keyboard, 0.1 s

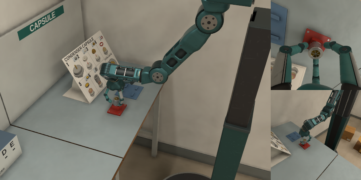R -102 990 1286, 1 100 -1, -47 0 -88, 51, tips 0 -34 153, 30 17 152, -29 17 152. Base. Camera 1056, 0 58 81, 100 0 0

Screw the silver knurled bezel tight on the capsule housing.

> q12
